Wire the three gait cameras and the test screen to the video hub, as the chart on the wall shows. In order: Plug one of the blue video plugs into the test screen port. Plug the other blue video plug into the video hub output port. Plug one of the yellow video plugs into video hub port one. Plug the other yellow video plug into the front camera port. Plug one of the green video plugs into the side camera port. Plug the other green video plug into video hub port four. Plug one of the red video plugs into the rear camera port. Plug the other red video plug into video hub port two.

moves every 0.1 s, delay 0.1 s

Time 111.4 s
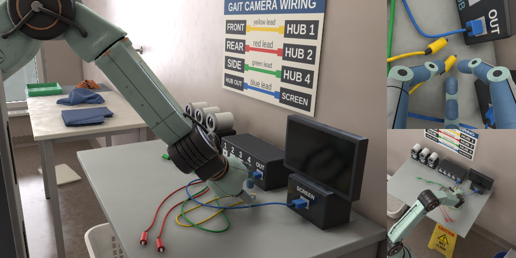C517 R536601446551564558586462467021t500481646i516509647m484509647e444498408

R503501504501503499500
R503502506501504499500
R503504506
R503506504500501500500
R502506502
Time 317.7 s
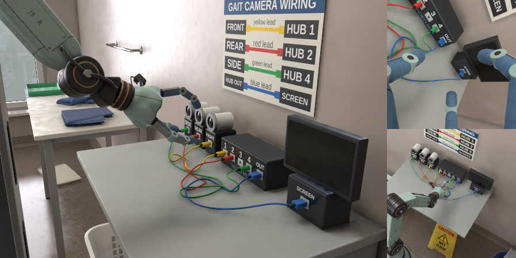C517 R500559445579548539560456433080t500452647i541524647m459524647e394465408

done
